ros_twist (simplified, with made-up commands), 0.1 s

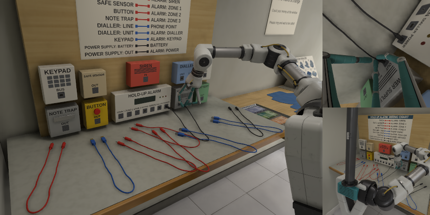R 703 -138 47, 34 -5 -94, 93 -13 34, 10, tips 0 -19 167, 7 2 198, -7 2 198. Base. Camera -26 717 495, 67 -63 -39, -67 -74 5

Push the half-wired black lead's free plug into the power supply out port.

twist: {linear: {x: 0.047, y: -0.007, z: 0.008}, angular: {x: 0.00, y: 0.00, z: 0.00}}
gripper: {position: 0.010}
thumb: {thumb_x: 0.000, thumb_y: 0.000, thumb_z: 0.000}
index: {index_x: 0.000, index_y: 0.000, index_z: 0.000}
middle: {middle_x: 0.000, middle_y: 0.000, middle_z: 0.000}
cmd_vel: {linear: {x: 0.000, y: 0.000}, angular: {z: 0.00}}
